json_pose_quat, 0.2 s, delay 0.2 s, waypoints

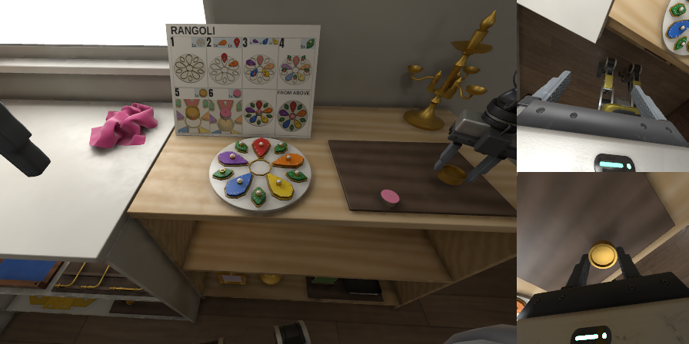R 354 -497 63, 0 0 -100, -72 -69 0, 49. L 282 219 264, 0 0 -100, 0 -100 0, 110. Base. Head -10 46. Camera 119 -14 384, 68 -12 -72, -17 -98 0
{"right": {"position": [0.354, -0.497, 0.063], "rotation": [0.001, 0.920, -0.392, 0.001], "gripper": 0.049}, "left": {"position": [0.282, 0.219, 0.264], "rotation": [0.000, 1.000, 0.001, 0.000], "gripper": 0.110}, "base": [0.000, 0.000, 0.000], "head": [-0.174, 0.804]}

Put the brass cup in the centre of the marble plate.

{"right": {"position": [0.363, -0.469, 0.070], "rotation": [0.000, 0.921, -0.389, 0.001], "gripper": 0.040}, "head": [-0.171, 0.803]}
